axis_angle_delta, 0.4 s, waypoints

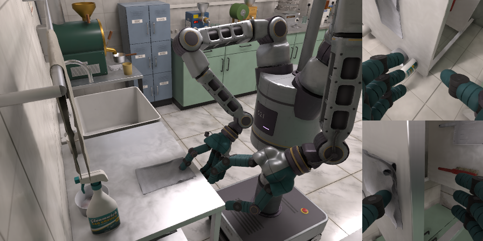R 578 19 826, 75 0 -67, -67 -1 -75, 125, tips 0 -78 232, 37 75 235, 0 75 234, -37 75 234. L 634 350 1038, 63 -45 -63, -7 77 -63, 70, tips 0 51 232, 37 -48 235, 0 -48 235, -37 -48 234. Camera 1034 856 1695, -36 -78 -52, -91 42 0

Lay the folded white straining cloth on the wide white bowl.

right position: -0.4 0.0 0.3; rotation: 0.19 -0.98 0.00 0.4; gripper: 11.6; thumb: 0.0 0.5 0.0; index: 0.0 -0.5 0.0; middle: 0.0 -0.5 0.0; ring: 0.0 -0.5 0.0
left position: 0.0 0.0 0.0; gripper: 7.0; thumb: 0.0 0.0 0.0; index: 0.0 0.0 0.0; middle: 0.0 0.0 0.0; ring: 0.0 0.0 0.0
